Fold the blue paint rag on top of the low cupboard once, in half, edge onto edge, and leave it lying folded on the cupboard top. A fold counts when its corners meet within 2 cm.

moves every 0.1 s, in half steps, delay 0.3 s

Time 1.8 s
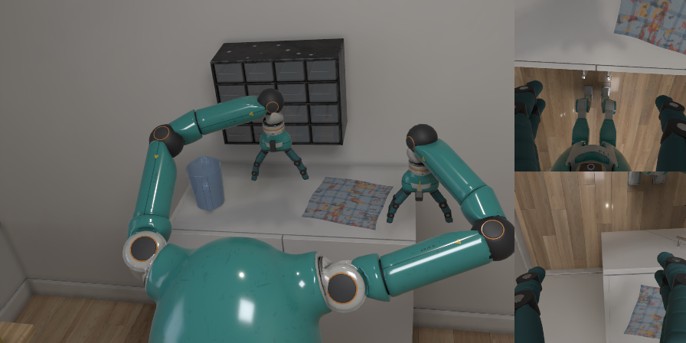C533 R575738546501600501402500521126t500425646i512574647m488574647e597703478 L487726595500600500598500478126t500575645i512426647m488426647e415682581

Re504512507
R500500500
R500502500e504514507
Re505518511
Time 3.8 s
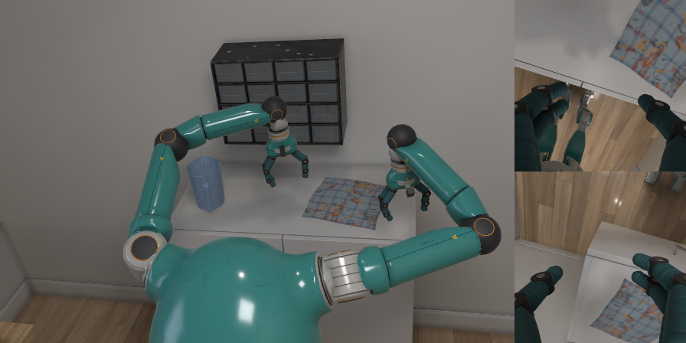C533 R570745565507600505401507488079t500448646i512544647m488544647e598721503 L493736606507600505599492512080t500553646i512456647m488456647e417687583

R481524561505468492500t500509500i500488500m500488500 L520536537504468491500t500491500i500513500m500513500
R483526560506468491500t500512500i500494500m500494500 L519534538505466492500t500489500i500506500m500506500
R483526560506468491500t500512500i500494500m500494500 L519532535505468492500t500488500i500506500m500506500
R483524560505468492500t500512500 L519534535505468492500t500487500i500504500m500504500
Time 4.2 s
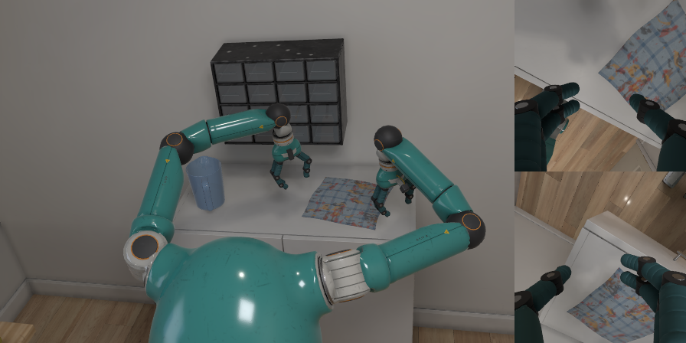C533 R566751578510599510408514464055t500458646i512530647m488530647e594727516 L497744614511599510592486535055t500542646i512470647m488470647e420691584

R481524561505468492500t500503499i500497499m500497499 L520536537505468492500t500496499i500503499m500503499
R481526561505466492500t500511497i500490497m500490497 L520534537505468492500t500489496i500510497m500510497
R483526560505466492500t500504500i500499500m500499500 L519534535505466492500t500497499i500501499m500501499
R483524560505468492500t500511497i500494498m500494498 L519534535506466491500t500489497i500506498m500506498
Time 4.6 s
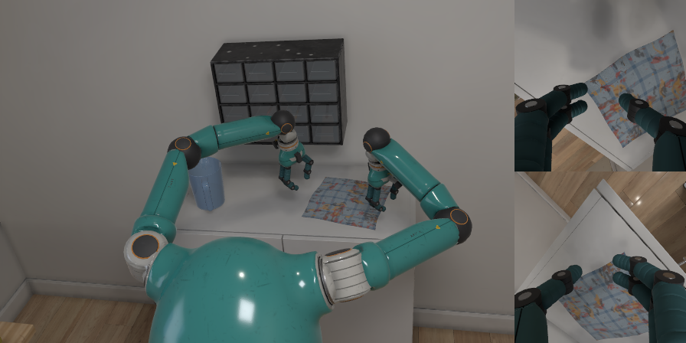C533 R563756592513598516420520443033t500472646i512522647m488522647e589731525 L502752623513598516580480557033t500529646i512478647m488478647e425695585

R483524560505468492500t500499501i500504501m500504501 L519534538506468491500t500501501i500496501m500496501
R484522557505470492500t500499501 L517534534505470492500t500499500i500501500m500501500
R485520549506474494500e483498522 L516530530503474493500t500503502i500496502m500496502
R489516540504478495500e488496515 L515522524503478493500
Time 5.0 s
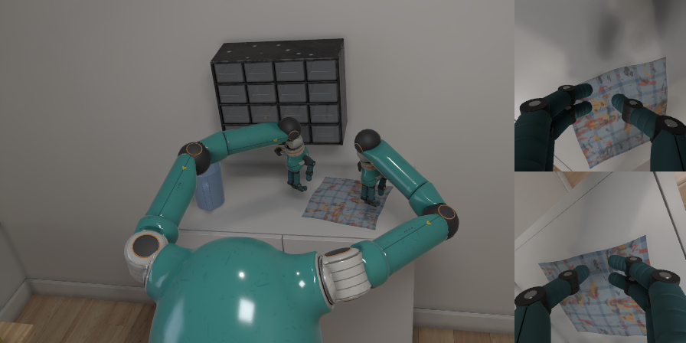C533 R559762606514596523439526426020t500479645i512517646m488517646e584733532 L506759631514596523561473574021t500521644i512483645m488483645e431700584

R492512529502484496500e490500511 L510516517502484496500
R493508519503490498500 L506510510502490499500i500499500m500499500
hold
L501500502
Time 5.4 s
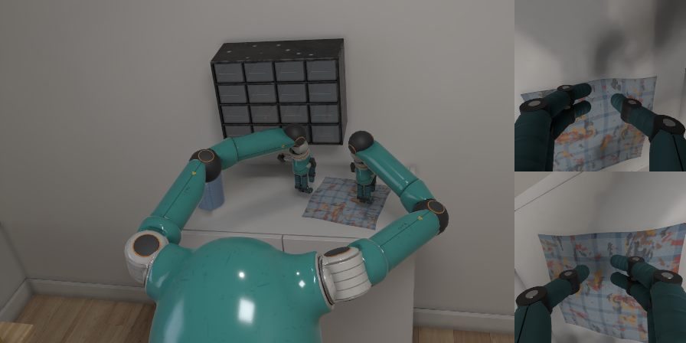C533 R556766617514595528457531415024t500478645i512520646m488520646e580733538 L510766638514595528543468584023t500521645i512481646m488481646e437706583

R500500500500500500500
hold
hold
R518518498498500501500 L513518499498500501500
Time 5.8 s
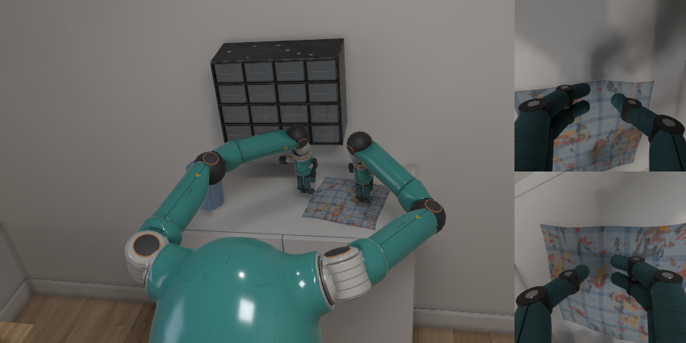C533 R555767619513595530461533414024t500478645i512520646m488520646e579734539 L510767639513595530539468586024t500522645i512480647m488480647e439707582

R533536496495502503500 L525536499496502500500
R530540496 L523540500497502502500
R515532498498502501500 L513532502498500501500
R506524499 L504524500498500501500
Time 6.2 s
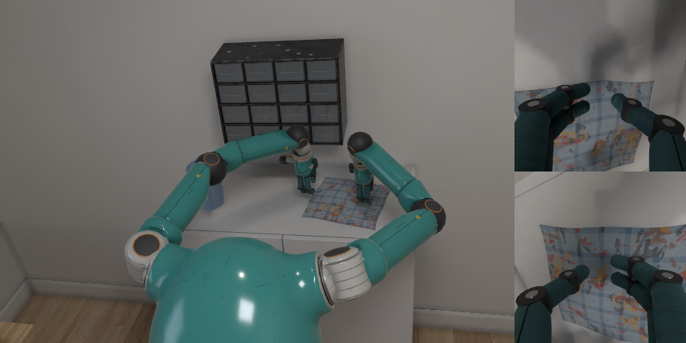C533 R556768619513595529461532414024t500478645i512520646m488520646e579734538 L511768640513595529539468586024t500522645i512480647m488480647e441709582

R504520500 L504518500
L503510501
Ri500501501
R500506500m500501501 Li500498501
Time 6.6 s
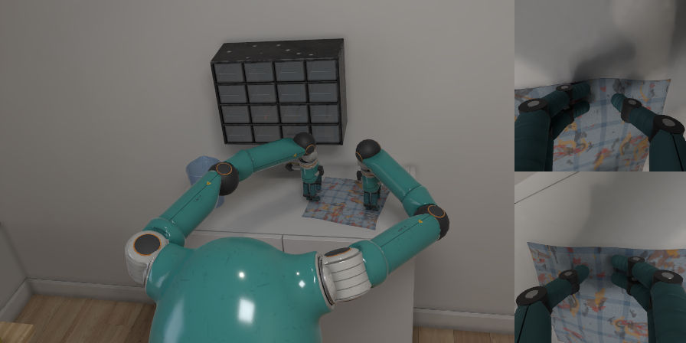C533 R560776619512596527459530414024t500478645i512520646m488520646e581737536 L515776639512596527540471587024t500522645i512480647m488480647e448716579

Lm500498501
R500506500497498499500i500502501m500502501 L500506500i500497501
R499506498494496501500 L496506493495496503500m500497501
R495506496489492505500i500503502 L490506483489492505500
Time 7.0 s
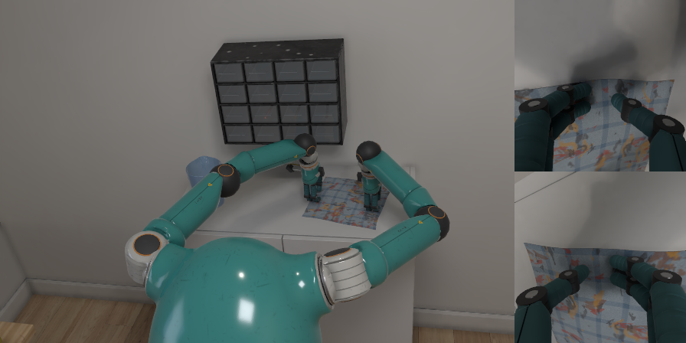C533 R561777619512595527459530414023t500478646i512518646m488519646e581737536 L515776639512596527540471587023t500522645i512482646m488482646e449716578

R490506492484488508500i500504502m500504502 L485506472484490505500i500496502
R488508491481486507500 L480506468481486507500m500496502
R488508488481484507500i500505502 L479506466479484508500i500495502
R488508488479484508500m500504501 L481508465481484507500i500495502m500496502
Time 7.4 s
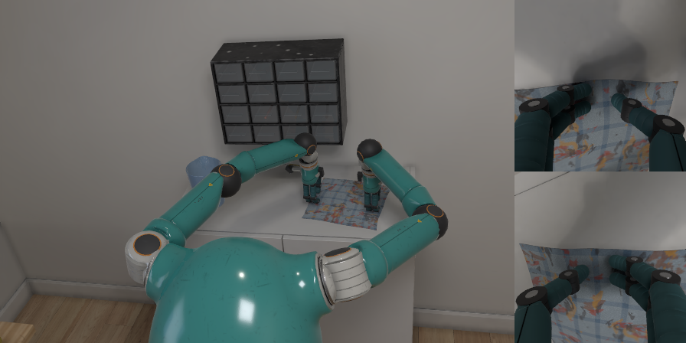C533 R560777618509597522462524410022t500478646i512518646m488518646e580737537 L513777637509597522537476590022t500522645i512482646m488482646e449716578

R488510491480486505500i500506501m500505501 L481508469483486506500
R489510493483488503500 L483508473484488505500i500495501m500496501
R491508494488490503500 L487508480486492504500i500495501m500496501
R494508494492494502500 L491508485490494504500
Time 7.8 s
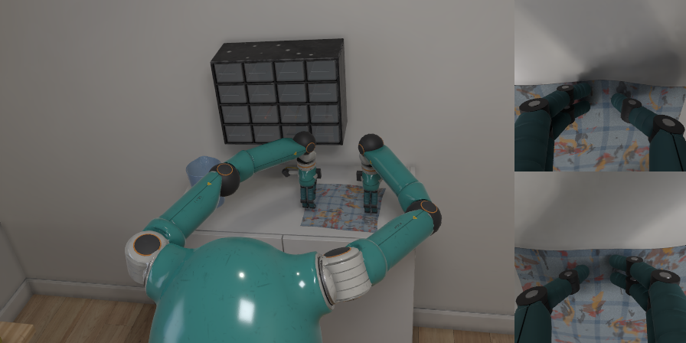C533 R557777616502600508472509404023t500478646i512518647m488519647e577736541 L509777629503600509528491596024t500522645i512481647m488481647e448716579

R496508498496496500500
hold
hold
Rt500504500i500498501m500497501 Lt500496500i500503500m500504500
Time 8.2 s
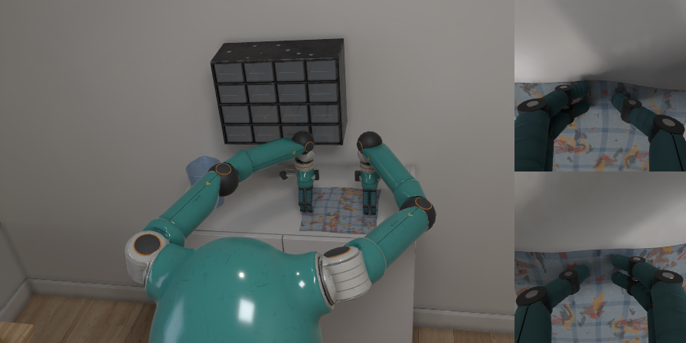C533 R556778614500600501478501403025t500478645i512521647m488521647e574735543 L507777625500600501522499598025t500522645i512479647m488479647e447716579

Rt500505500i500496500m500495500 Lt500495500i500505500m500506500
Ri500495500m500495500 Lt500495500i500505500
Rt500505500i500494500m500494500 Lt500495500i500505500m500506500
Rt500505500i500495500m500495500 Lt500495500i500505500m500506500
Ri500495500m500495500 Lt500495500i500505500m500505500
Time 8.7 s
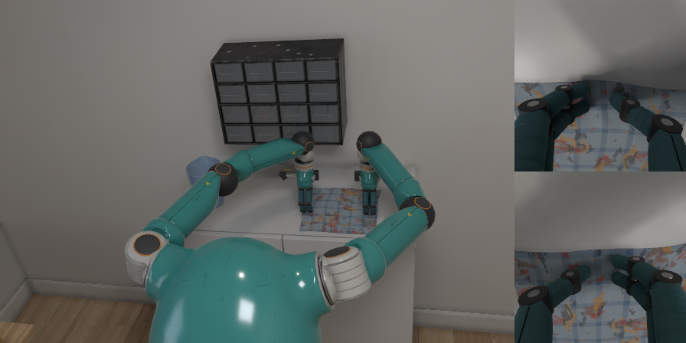C533 R556778614500600500478500402021t500481645i512520647m488519647e574735544 L506777625500600500522500598020t500519645i512481647m488482647e447716579

Rt500504500i500495500m500495500 Lt500495500i500505500m500505500
Rt500504500i500495500m500495500 Lt500496500i500505500m500505500
Rt500504500i500495500m500495500 Lt500496500i500504500m500505500
Rt500504500i500496500m500495500 Lt500496500i500504500m500505500
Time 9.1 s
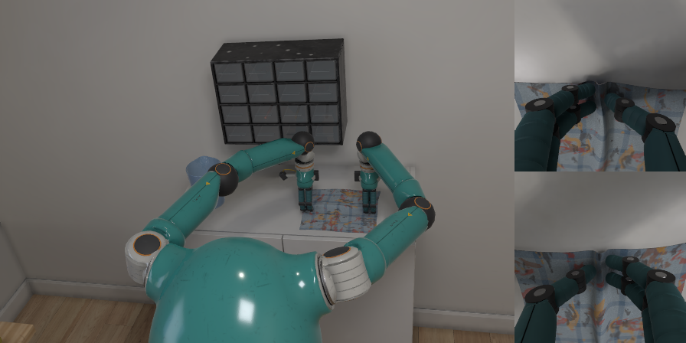C533 R555778614500600500478500402009t500487645i512514646m488513647e574735544 L507777625500600500522500598008t500513645i512487646m488489647e447716579

Rt500504500i500496500m500496500 Lt500496500i500504500m500505500
Rt500504500i500496500m500496500 Lt500496500i500504500m500505500
Rt500504500i500495500m500495500 Lt500495500i500505500m500506500
Rt500499500i500495500m500495500 Lt500500499i500505500m500501499
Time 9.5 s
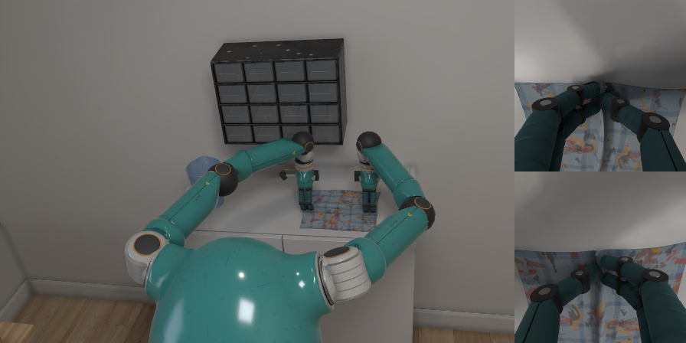C533 R555778614500600501478501402000t500492645i512508646m488507646e574735544 L507777625500600500522500598000t500508645i512492646m488494647e447716579

Ri500494500m500494500 Li500506500
Rt500507497i500495497m500494497 Lt500487494i500509496m500511495
Rt500519491i500488493m500488493 Lt500476488i500515491m500519491
Rt500529484i500481489m500481489 Lt500469481i500521487m500524487
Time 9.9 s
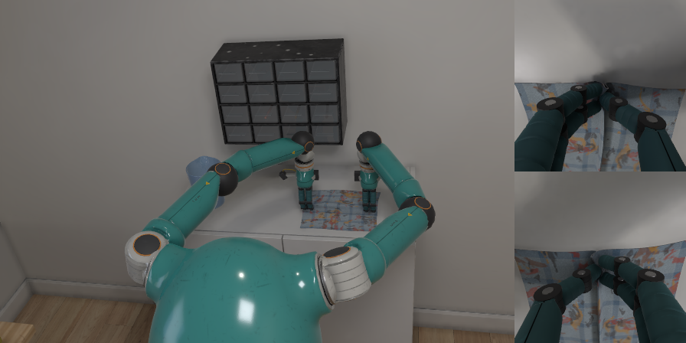C533 R555777614500600501478501402000t500492646i512506647m488505647e574735544 L507777625500600501522499598000t500508647i512494647m488495648e447716579

R502506499t500529482i500479488m500478487
R502498499502500499500 L498498501504500500500t500471482i500521488
R503486501508502498500 L499486503508500498500
R502466503514502496500 L500466504514500496500
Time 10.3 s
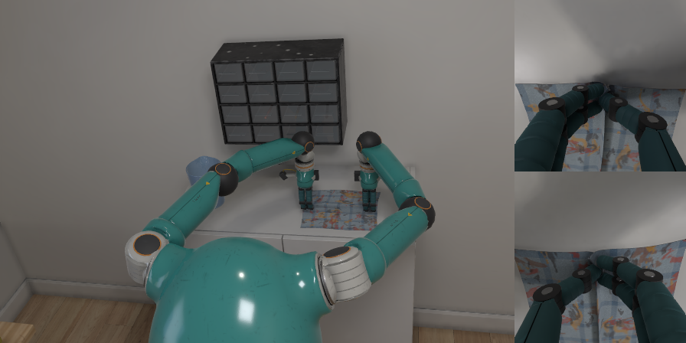C533 R555778614500600501478501402000t500493646i512504646m488503647e574735544 L507777625500600500522499598000t500507646i512496647m488496647e447716579

R503452505521500496500 L501450506521500496500
R506438510527500495500 L502438511527500495500e468440506
R509434515531500493500 L505432516531500493500e469436500
R508430521531500493500 L505430520531500493500
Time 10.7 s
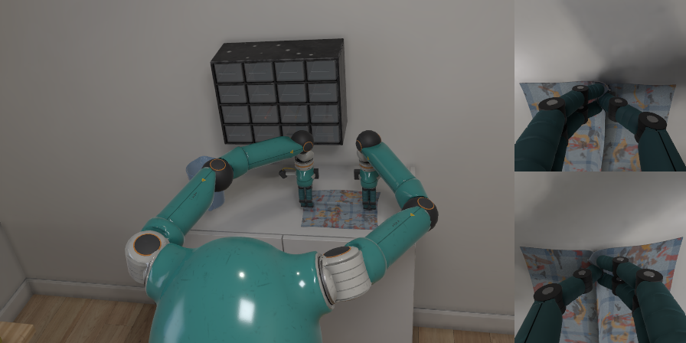C533 R555774615502600506478507403000t500494645i512504646m488503646e576734542 L507774625502600507522493597000t500507646i512496647m488496647e443711581

R509434523529500494500 L506432525529500494500
R510442524525500494500m500479488 L506442525525500494500
R509454523520500495500 L507454524520500495500
R509466518517500497500 L507466519516500495500
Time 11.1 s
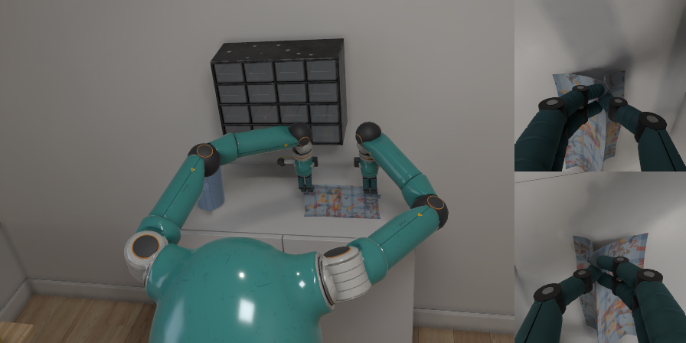C533 R557760619506596528479529407000t500494645i512504646m488503646e580729538 L508759629506596529521471593000t500507646i512496647m488496647e436699582

R507478515511500498500 L504476514511500498500
R504488510506500499500 L501488509
hold
R502502499 L500502500502500499500
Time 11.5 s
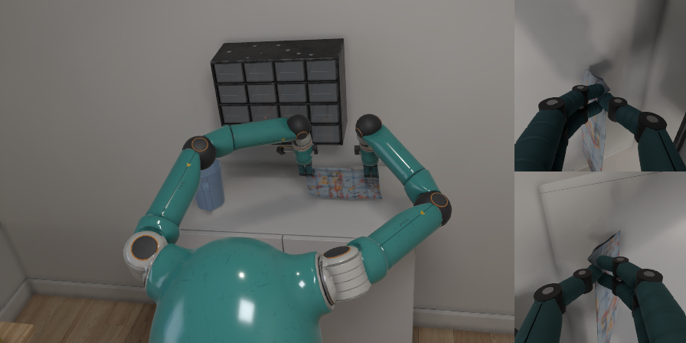C533 R559749624509589544481545413000t500494645i512504646m488503646e582726536 L510748634510589543520455587000t500506646i512496647m488496647e435693580

hold
hold
R499512491496500500500 L496512493497498502500
R497524480494500501500 L494524483494498501500
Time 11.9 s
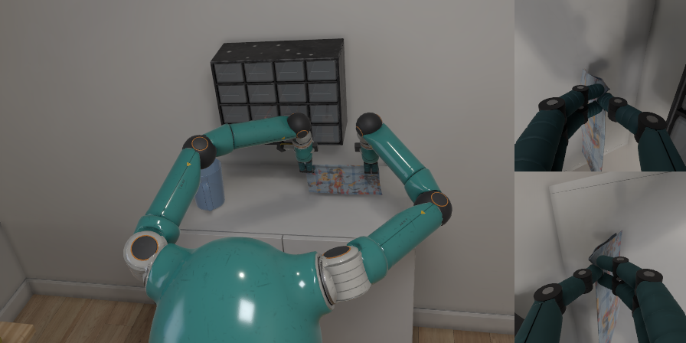C533 R559747625510588546481547414000t500494645i512504646m488503646e582726536 L510747635511588546520453586000t500506646i512496647m488496647e435692580

R496538470492502502500 L493538469491500501500
R493546462488502503500 L490546461488500503500
R492550456485500502500 L488550458486500504500
R492548456485500502500 L489548455486500504500
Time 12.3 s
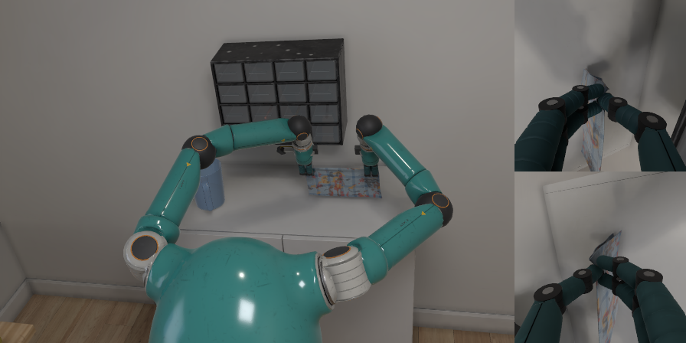C533 R559750623509589544481545413000t500494645i512504646m488503646e582727535 L510749633510589544519455587000t500506646i512496647m488496647e435692580

R491546454486500504500 L488548453486500504500
R491546451486500504500 L488546453486500504500
R490544450485500502500 L488544451483500503500
R490542450483500503500 L487540449483500503500
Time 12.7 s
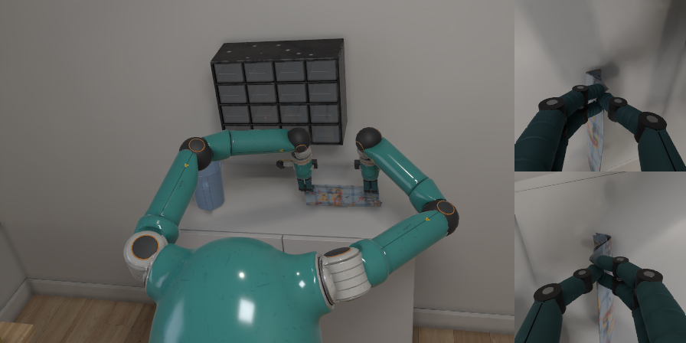C533 R557760614508593535479536409000t500494645i512504646m488503646e585731532 L508760624508593536520463591000t500507646i512496647m488496647e432695582

R491534454484500505500 L488534453486500504500
R494528459488500503500 L490528461488500503500
R494520468489500502500 L493522469489500502500
R495514477491500501500 L494514478492500502500e500500500
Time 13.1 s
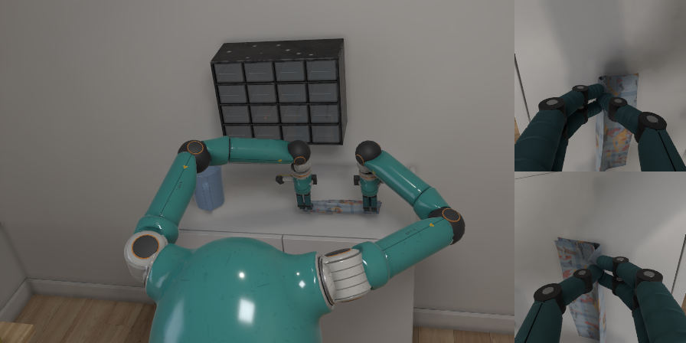C533 R554770603506597525479526406000t500494645i512504646m488503646e588734527 L505769613506597525521474594000t500507646i512496647m488496647e430698584

L495506489
R501504494
L499502498
hold
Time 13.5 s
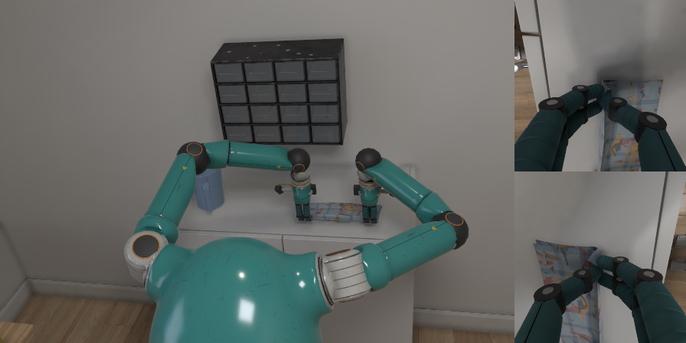C533 R553774596504598518479518404000t500494645i512504646m488503646e589735525 L504774606504598518522482596000t500507646i512496647m488496647e429699584

Rt500527483i500480489 Li500520488
R500498500t500514491i500492494m500492494 Lt500485490i500508494m500510493
Rt500488499i500516500m500516500 L498498501t500511499i500484500m500485500
R502498499t500472501i500529501m500532501 L499498498t500528500i500468500m500468500
R501498497t500470502i500529502m500533501 L499498498t500530501i500468501m500468500
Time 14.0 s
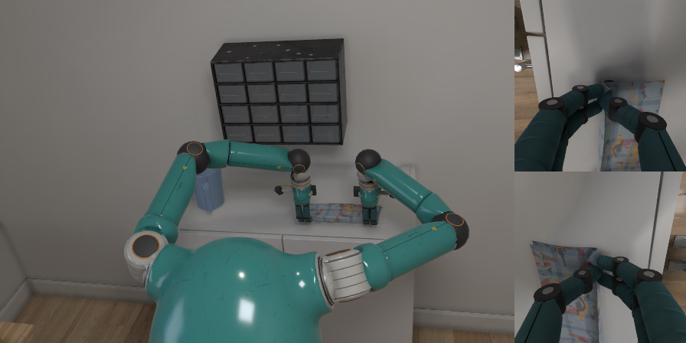C533 R552775595504598517479518404000t500494645i512504646m488503646e589735524 L504774606504598518522482596000t500507646i512496647m488496647e430699584

R499498498t500475501i500524501m500524500 L501498497t500525501i500476500m500476500
R499498498t500488499i500512499m500511499 L501496497t500512500i500490500m500490500
R500496496 L500496496t500505500
R496494490t500499500m500501500 L498494492t500501500m500499500
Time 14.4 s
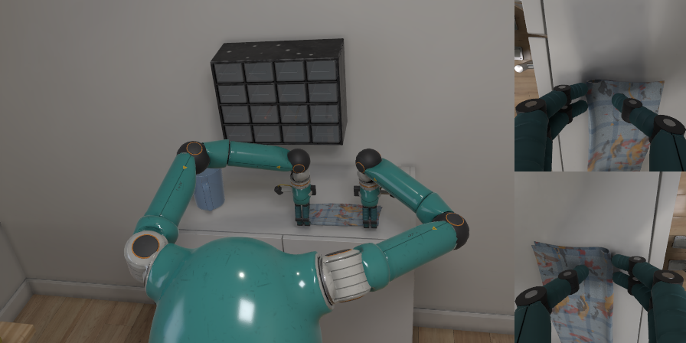C533 R553774595504598517479517404037t500472646i512526647m488528647e589735524 L503774606504598517522482596039t500528646i512472647m488472647e429699584

R497488483i500501500 L497486483
R495478477 L494476475
R493464469 L493464469
R491448466 L492452465
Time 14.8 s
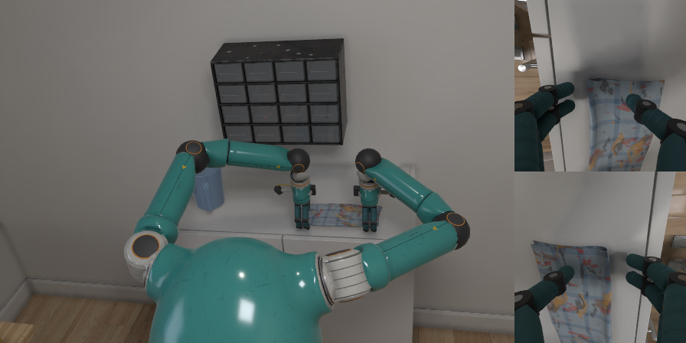C533 R552773594504598517479517404060t500461645i512538646m488538647e590734524 L503773604504598517522482596060t500539646i512462647m488462647e429698584

R492434465e511448484 L494434464
R493422466e510428482 L492422465
R493414469e507430484 L493414469
R493416474e501436490 L494416475e492476491
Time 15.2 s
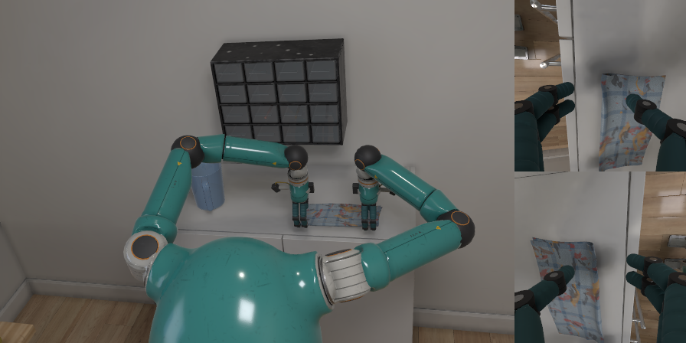C533 R551765587504598517479518404060t500461646i512538646m488538647e591730521 L502765598504598518522482596060t500539646i512462647m488462647e426692583

R497432483e497454495 L497432483e494466483
R499450491e496468498 L496452490
R499474494e497482499 L499472494
R499492498
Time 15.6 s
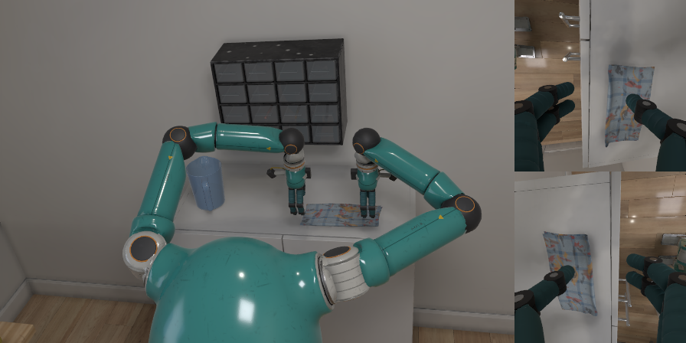C533 R549747580504598517479518404060t500461646i512538646m488538647e593715518 L500747591504598518522482596060t500539646i512462647m488462647e423683580

hold
hold
hold
hold
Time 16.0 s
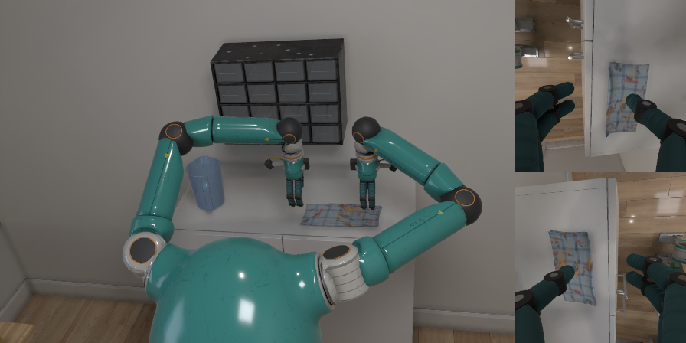C533 R549741579504598517479517404060t500461646i512538646m488538647e592711517 L500740589504598518522482596060t500539646i512462647m488462647e423679577

hold
hold
hold
hold
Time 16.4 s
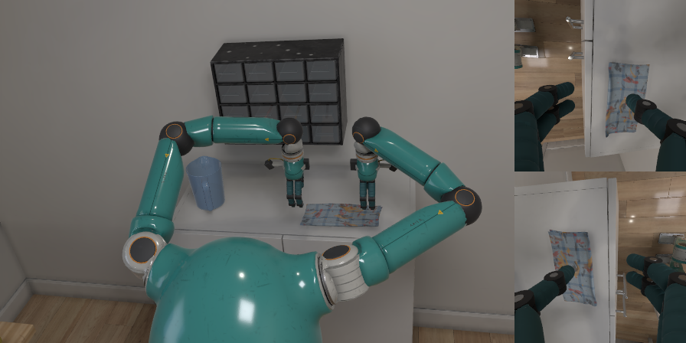C533 R549741579504598517479517404060t500461646i512538646m488538647e592711517 L500740589504598517522482596060t500539646i512462647m488462647e423679577

hold
hold
hold
hold
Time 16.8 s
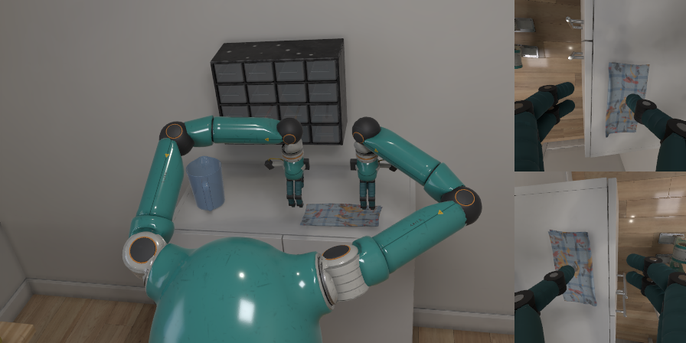C533 R549741579504598517479517404060t500461646i512538646m488538647e592711517 L500740590504598517522482596060t500539646i512462647m488462647e423679577

done
